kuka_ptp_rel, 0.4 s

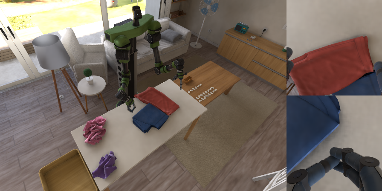R joints 53 -20 127 53 -100 81, 347 -391 838, 34 -5 -94, -57 -80 -16, 0, tips 0 0 142, 12 2 145, -12 2 145. L joints -8 19 124 15 -104 168, 535 105 1030, 0 0 -100, 87 -49 0, 126, tips 0 75 145, 12 -74 147, -12 -74 146. Torso joints 599. Base. Camera 1020 -1048 2140, -42 51 -75, 73 68 5

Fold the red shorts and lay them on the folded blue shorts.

R: PTP_REL {A1 -0.97, A2 -0.37, A3 -3.14, A4 -0.56, A5 2.89, A6 -2.21}
R: SET_thumb({thumb_x 0.0, thumb_y -0.8, thumb_z 1.4})
R: SET_middle({middle_x 0.0, middle_y 1.1, middle_z 0.7})
